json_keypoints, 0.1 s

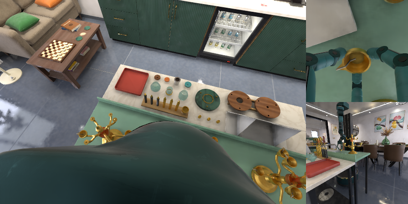R 198 58 815, 0 0 -100, -64 77 0, 40, tips 0 -29 152, 24 14 152, -25 14 152. Base. Camera 91 18 1719, 44 13 -89, 28 -96 0
{"arm": {"points": [197.2, 58.2, 935.2, 216.9, 35.3, 815.3, 178.4, 81.5, 815.2], "thumb": [0.0, -29.1, 152.0], "index": [23.8, 13.7, 152.1], "middle": [-24.7, 14.2, 152.0]}, "base": [0.0, 0.0, 0.000]}

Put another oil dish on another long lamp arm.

{"arm": {"points": [197.8, 59.4, 945.2, 212.3, 42.1, 825.2, 183.3, 76.9, 825.2], "thumb": [0.0, -17.4, 147.4], "index": [7.7, 4.3, 145.3], "middle": [-8.9, 5.4, 145.3]}}
